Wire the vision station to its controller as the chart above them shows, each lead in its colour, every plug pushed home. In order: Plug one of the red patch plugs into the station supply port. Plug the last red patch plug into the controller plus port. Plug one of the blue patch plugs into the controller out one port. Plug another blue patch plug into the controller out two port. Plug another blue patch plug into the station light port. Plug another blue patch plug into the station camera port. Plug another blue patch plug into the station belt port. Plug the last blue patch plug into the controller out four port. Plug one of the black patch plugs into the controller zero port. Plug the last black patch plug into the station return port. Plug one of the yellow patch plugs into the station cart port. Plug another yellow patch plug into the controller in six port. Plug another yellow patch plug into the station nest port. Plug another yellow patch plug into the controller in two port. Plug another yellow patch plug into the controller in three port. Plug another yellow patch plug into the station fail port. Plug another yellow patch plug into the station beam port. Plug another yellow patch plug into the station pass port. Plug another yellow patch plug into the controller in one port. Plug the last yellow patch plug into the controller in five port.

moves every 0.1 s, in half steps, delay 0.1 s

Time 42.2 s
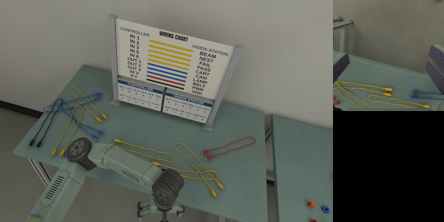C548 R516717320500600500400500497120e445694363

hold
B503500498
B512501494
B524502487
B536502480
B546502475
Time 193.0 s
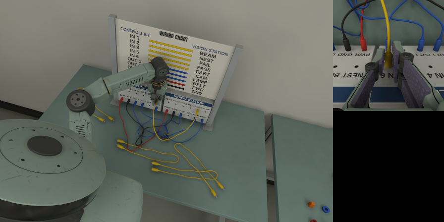C548 R511725465502599510403499526012e434683413

R502500510504500498515
R500500506
R500502498
R498500494502500500492
R498498498500500500500
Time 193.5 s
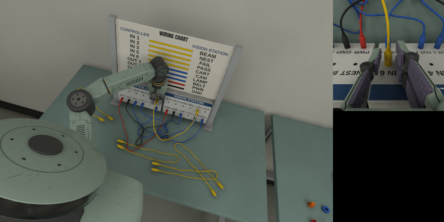C548 R511726466503599512403500526027e433683413

R500500500
hold
hold
hold
R500500500500500500511
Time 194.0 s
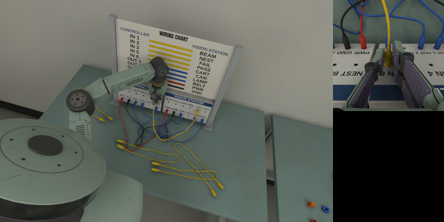C548 R511725466503599512403500526013e433683413

hold
hold
hold
R498488494
R496468486500498500500
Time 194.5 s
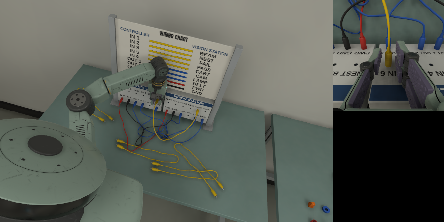C548 R511725466503599512403500526024e433683413

R477460463500482500500
R448470432500458500500
R423498411500438500500
R415524401500426500500
R417546401498420500500
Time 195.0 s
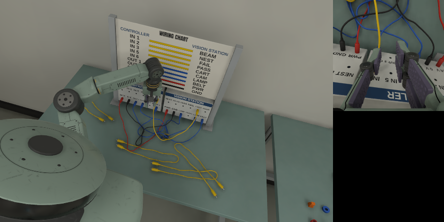C548 R501719453500599513400500499024e421677407

R419558401496416500500
R421562407496418500500
R421560409498422500500
R431554418498430500500
R442546428498442500500
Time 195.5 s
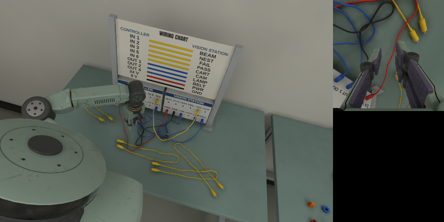C548 R480733428492599510425501434024e400676392

R458536445498458500500
R469528457498470500500
R479518471498480500500
R490508488
hold
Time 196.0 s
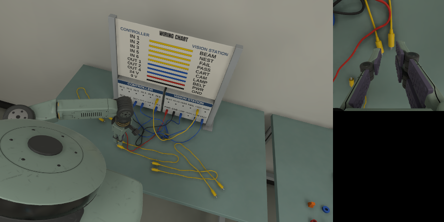C548 R469742415489599506454501411024e390676382

hold
R500500500
R502510496
R508524490
R512536486
